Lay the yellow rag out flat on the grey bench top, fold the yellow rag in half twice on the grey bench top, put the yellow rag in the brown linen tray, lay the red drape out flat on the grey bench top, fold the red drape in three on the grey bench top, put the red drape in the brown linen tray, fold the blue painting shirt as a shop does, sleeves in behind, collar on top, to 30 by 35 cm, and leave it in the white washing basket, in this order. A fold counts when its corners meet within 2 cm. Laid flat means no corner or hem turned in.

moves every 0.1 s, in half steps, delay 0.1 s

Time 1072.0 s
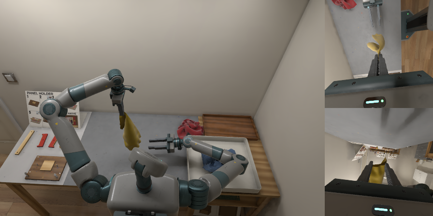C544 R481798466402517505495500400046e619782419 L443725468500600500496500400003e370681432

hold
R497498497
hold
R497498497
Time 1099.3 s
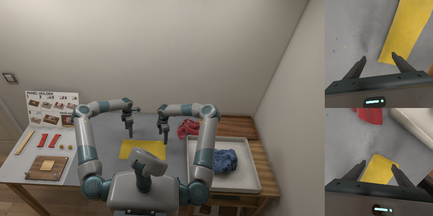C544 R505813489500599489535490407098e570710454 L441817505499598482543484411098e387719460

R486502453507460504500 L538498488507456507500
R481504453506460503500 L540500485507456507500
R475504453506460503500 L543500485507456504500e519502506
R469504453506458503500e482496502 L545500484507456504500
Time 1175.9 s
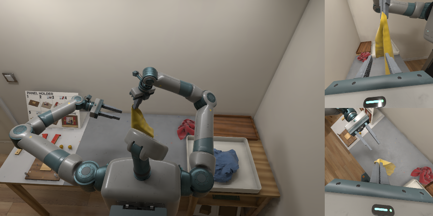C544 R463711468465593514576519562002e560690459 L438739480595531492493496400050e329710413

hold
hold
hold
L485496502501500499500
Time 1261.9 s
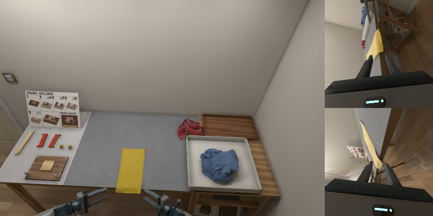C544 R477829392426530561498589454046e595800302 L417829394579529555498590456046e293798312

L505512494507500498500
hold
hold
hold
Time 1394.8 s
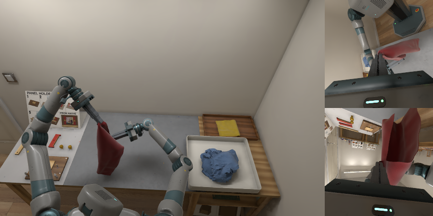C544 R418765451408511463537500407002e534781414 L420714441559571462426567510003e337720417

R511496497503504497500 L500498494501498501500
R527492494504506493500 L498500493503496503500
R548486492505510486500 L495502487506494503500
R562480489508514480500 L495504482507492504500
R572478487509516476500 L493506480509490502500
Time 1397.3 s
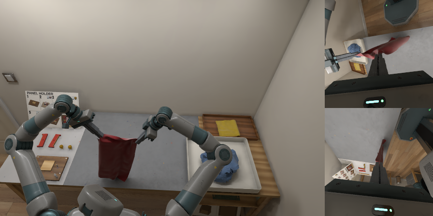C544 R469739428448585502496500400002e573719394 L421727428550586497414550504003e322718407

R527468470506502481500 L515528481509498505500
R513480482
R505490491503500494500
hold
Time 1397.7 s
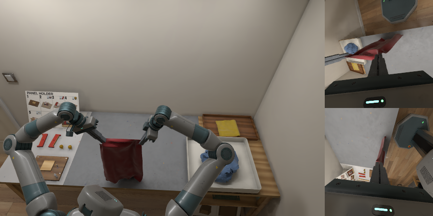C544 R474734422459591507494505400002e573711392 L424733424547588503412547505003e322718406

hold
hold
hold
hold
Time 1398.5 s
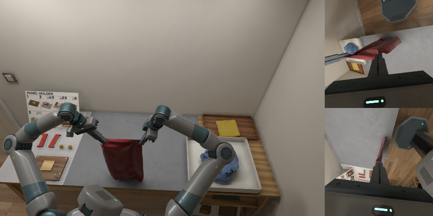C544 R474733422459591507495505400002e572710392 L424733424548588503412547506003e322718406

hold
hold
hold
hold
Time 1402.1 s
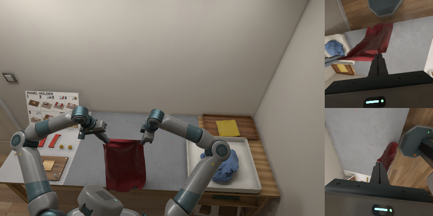C544 R474747433471594514493513401002e569713396 L424747435530595512405529506003e328718411

R503552554501502496500 L501548558502500504500e515526516
R503550554501502496500 L501550558502500504500
R502548551501500496500 L501546555502500504500
R501540544501500496500 L499538545502500504500
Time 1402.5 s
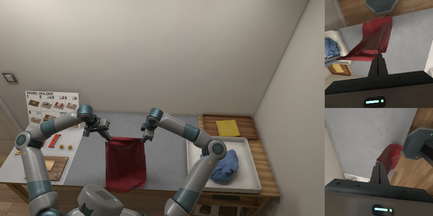C544 R475757444473595514494513401002e566719400 L424756446528595512404527506003e331724415

R500528533 L500528530
L501514517
R500504506
R500500500
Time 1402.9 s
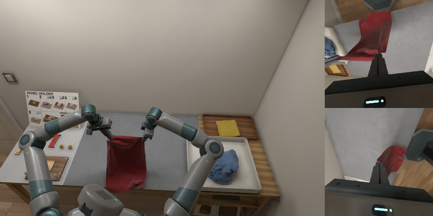C544 R475762449475596514494513401002e564721402 L424761452526596512404526506003e332726416

L500500497
hold
hold
hold
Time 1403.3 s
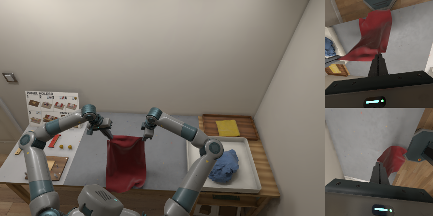C544 R475762449475596515494513401002e564721402 L424761452526596512403525506003e332726416

hold
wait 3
R500504506 L500504506
R502510515 L501512517501500501500
R500522533501500499500 L503526532500500503500
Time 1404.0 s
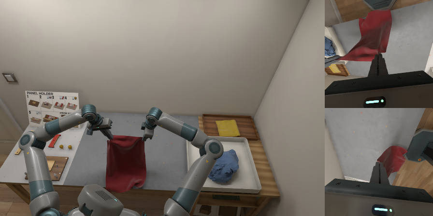C544 R475762450475596515494513401002e564721402 L424762453526596513403525506003e332727416

R501530547 L504536547
R501538558e477518520 L504542552500498503500
R502540561503500497500 L504546555502498504500
R503542559 L505546554
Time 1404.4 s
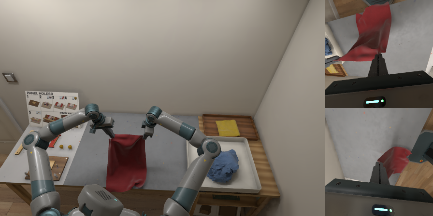C544 R475768459476596514494513401002e561724405 L425769461524596512403524505003e336730418

R501542558503500497500 L507546555502500504500
R503544557 L503544557502500504500
R503546554500502497500 L503546557502500504500e531516517
R503546554 L501546555502500504500
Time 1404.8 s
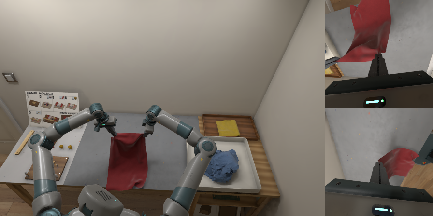C544 R476776469477596515494514401002e557728408 L426776471522597512402521506003e340734421

R504546552 L501544552502500504500
R504544552503500497500 L502546548502500504500
R504544552503500497500 L502548548502498504500
R501546552 L502550548502498504500
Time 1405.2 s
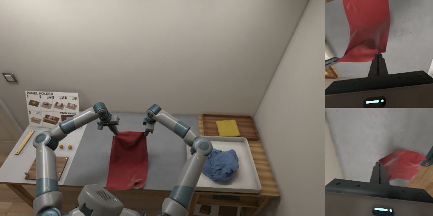C544 R476783478478597515495514401002e553732411 L426784479520597512402519506003e344737423

R501546552 L502548551502498504500
R500548551503500497500 L504548549502500504500
R501548552 L504550549503500506500
R501550550503502497500 L505552548503500506500
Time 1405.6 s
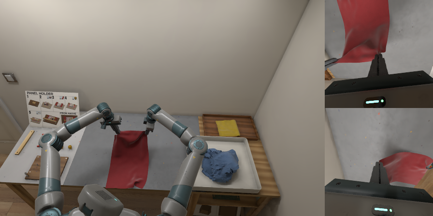C544 R476790485479597515495514401002e550735414 L427792487518598513402517505003e348739425

R504552549 L504552549
R502554551503502497500 L502552551502500504500
R501554552503500497500 L501552552503500506500
R501556550 L501550552
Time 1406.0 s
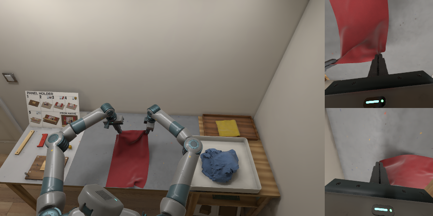C544 R477800495481597515494514401002e542741417 L427801496515598513401514505003e357744428

R504554547503500497500 L500552551503498506500
R504552547 L499552548503498506500
R504550547503502497500 L501552547
R502540537 L500540538504500504500
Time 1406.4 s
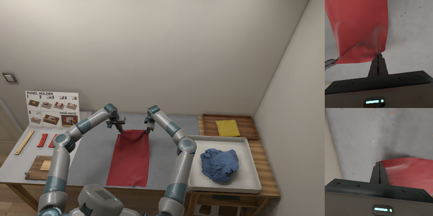C544 R477808502482597515495515401002e537745419 L428809504513598514401512505003e362747429

R503528527 L500528527
R501514514 L499514516
hold
R500500500501500499500
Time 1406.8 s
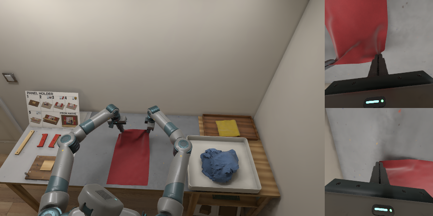C544 R478813507483597516494515401002e531748421 L428814509511598515401511505003e368750430

hold
hold
hold
hold
R499502499 L499502499499500501500
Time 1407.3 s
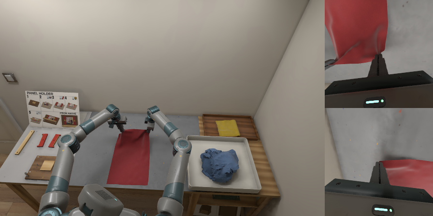C544 R477814507483597516494516401002e531748421 L428814509511598515401511505003e368750430

R499510501 L500508503500500503500
R499520504 L502518507499500504500
R500528508501500499500 L502526510499498507500
R501534511 L503532511499500507500
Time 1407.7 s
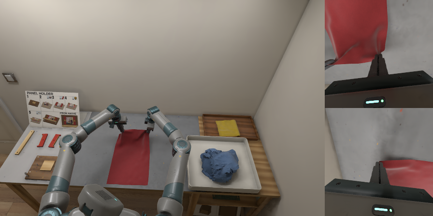C544 R477816508483597516494516401002e529749422 L428817510509598515400509505003e372751430

R501538511 L503534511499500507500
R500540508501500499500 L501536511499500507500
R500538508 L499536510499500507500
R500536508500500497500 L499536510499498507500
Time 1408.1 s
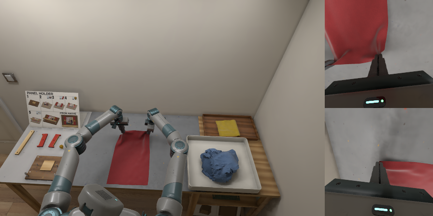C544 R477823510484597517495516401002e526753422 L428823513505599514400505505003e378753431

R500536508500500497500 L499538510499498507500
R500536508498500496500 L499538510499498507500
R502536507 L499538507499500507500
R502528504 L499530504
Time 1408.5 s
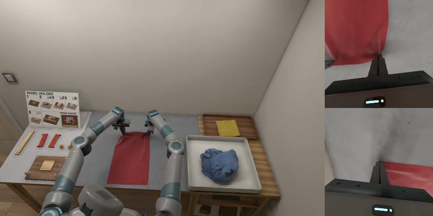C544 R478829512486598515495515401002e521756423 L428830515502599512400501504003e387756431

R500520503500500497500 L499522501
L499510499
R499504499
R500502497
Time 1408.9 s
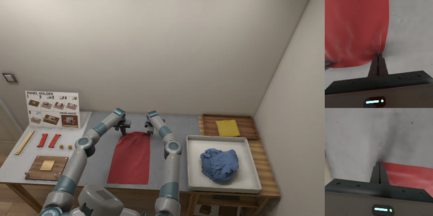C544 R478832513487598515495515401002e518757423 L428833515500599512400500504003e390757430

L498500496
hold
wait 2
R503502500500500500514 L493500496499500499513
R504502504501502501500 L488500495
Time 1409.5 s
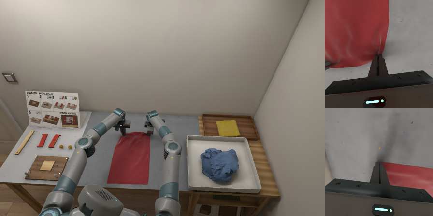C544 R478832513487598515495515401007e518757423 L428833515500599512400500504003e390758430

R504500504 L488500495
hold
hold
L497498494
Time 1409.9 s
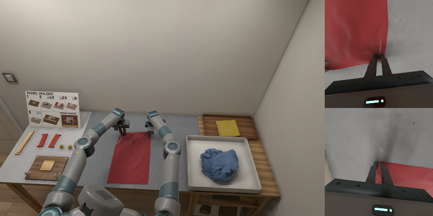C544 R478832514486598516494515401016e518758423 L427833515501599512400500504016e388758431

hold
hold
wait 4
R498496496 L498496493
hold
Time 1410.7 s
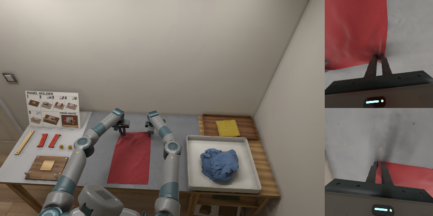C544 R478832514486598516494515401016e518758423 L426833515501599512400500504016e388758431

hold
hold
hold
R500494503504498498510 L493496496501500501514
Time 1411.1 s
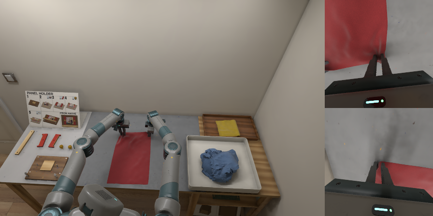C544 R478832514486598516494515401016e518757423 L426833515501599512400500504016e387758431

R499492510507498498500 L486496498
R499492510
hold
L496496496
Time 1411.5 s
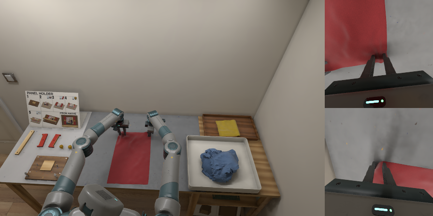C544 R478832516487597518495518402026e517757423 L425833515500599512400500504030e386758431

R500498497
hold
hold
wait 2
R502498504504502501500 L493500493500500500514
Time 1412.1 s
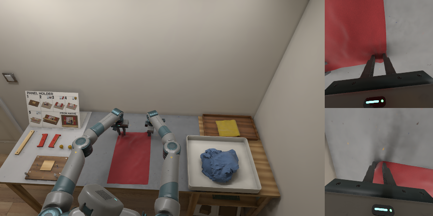C544 R478832516487597519495518402026e517757423 L424833515500599512400500504030e386757431

R503498511507502501500 L488500492
L488502492
hold
R500496500503500500500
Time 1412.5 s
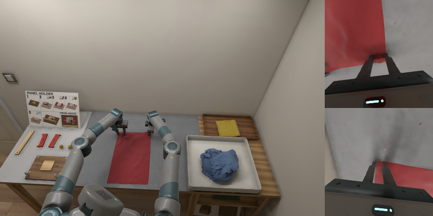C544 R478832518487597521494521402026e517757423 L423833515500599512400500504044e384758431

hold
hold
hold
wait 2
R500484497500500500510 L498482496500502497492
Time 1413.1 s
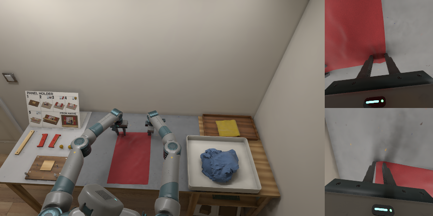C544 R478832518487597522494521402026e518757423 L423833515500599512400500504044e384758431

R503466497499500499500 L497464494501500493500
R504444496 L491438495501494487500
R505432491497500500500 L488422492501486484500
R506436487496500502500 L488426492499476483500
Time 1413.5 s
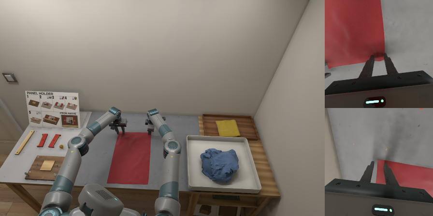C544 R479825518487597521494521402036e518754424 L422826515505599512400505502036e377754431

R510446483 L490442491498468485500
R510462480 L491458492496462486500
R509468481499500501500 L491468492497458489500
R506474481497500503500 L494474492497458489500
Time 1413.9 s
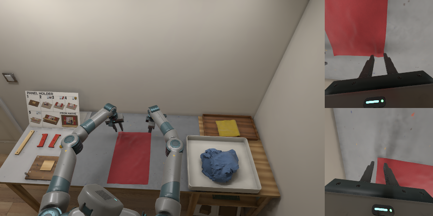C544 R480818516487597520494519402036e522750423 L421818514511599513402513482036e371751430

R505478480 L492476490495458490500
R503482481 L494480489495458490500
R503484481499500501500 L494482489495458490500
R503484484 L494484489495458490500
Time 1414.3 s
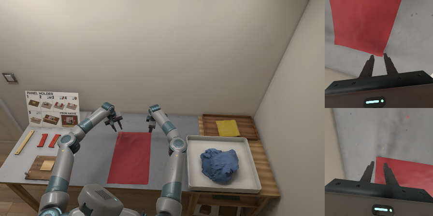C544 R481815514485597519494518402036e526748422 L419815513513598513410517459036e367750430

R503484484497500503500 L495486490495458490500
R503484484 L495486490494458489500
R505486486 L495486490494458489500
R505486486499500501500 L495484490494458489500
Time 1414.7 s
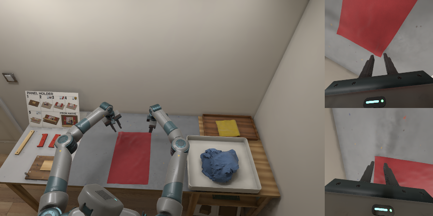C544 R482813512484597518494517402036e529747422 L418813512515598513424520438036e364750429

R503486484499498501500 L497484489492460490500
R505484486497498503500 L497482492492460490500
R505484486 L497484492492458490500
R502486489 L497486492492458490500
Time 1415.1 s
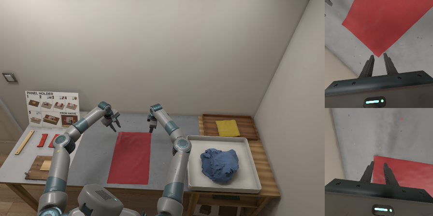C544 R482811510483597517494516401036e531747421 L418811511517598513439521424036e362749429

R501488487499500501500 L498488490492458490500
R499488489 L500488492492458490500
R502488489497500503500 L500488492492458490500
R502488489 L498490493492458490500
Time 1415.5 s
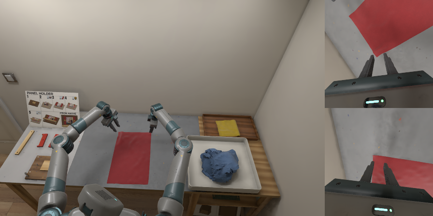C544 R482809508482597516494515401036e532746421 L418809510519597513463520409036e359749428

R502490489 L497492492492460490500
R502492489499500501500 L497494494491460492500
R501494490 L497494494491460492500
L501494496493466493500
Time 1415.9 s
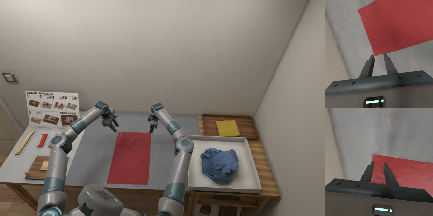C544 R483808507481597515494514401036e534745420 L417808509521597513486517402036e357749428

R501496493499500501500 L501496496494476495500
L503498497497486497500
hold
hold
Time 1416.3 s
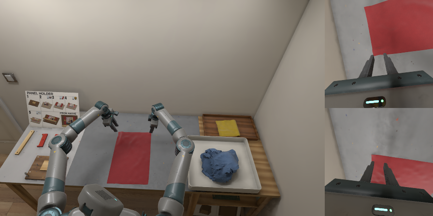C544 R483807507481597514494513401036e534745420 L417808509522597513497514401036e357749428

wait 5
L501496499
hold
hold
hold
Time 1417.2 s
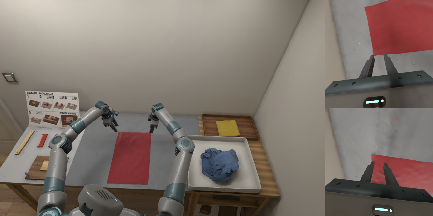C544 R483808507481597514494513401036e534745420 L418808509522597513497514401036e357749428

hold
hold
R500498497
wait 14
L500498497
hold
hold
B501500500
B507500500
B517500500
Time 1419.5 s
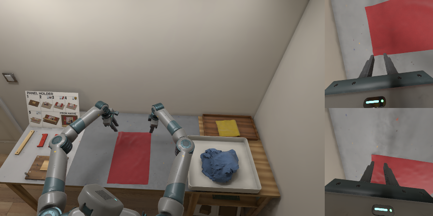C544 R483807507481597514494513401036e534745420 L417808509522597513497514401036e357749428

B527500500
B531500500
B527500499
B516500499
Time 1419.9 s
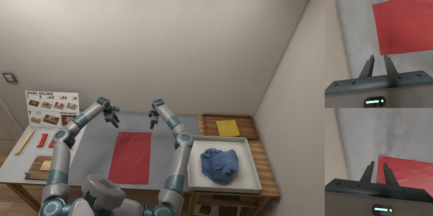C544 R484809520481597514494513401036e535745433 L418809523522597513497514401036e359749441

hold
hold
hold
hold
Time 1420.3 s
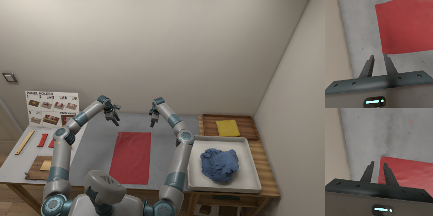C544 R484806519481597515494514401036e536745434 L418807522522597514497515401036e358749442

hold
hold
hold
hold
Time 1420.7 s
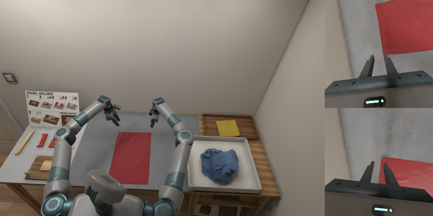C544 R484808521481597514494513401036e535745434 L419808523522597513497514401036e358749442

L498496496
hold
hold
hold
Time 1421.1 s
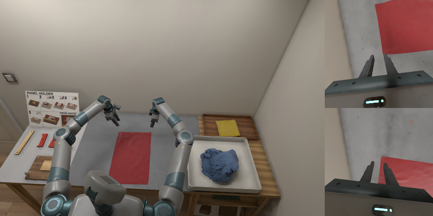C544 R484808520481597514494513401036e535745434 L418808523522597513497514401036e358749442

hold
R497508492497500497500 L500508492497500503500
R492522488495500493500 L502520486496500507500
R485544484491498489500 L503542479491498513500
R482560481489498485500 L503560473488498516500
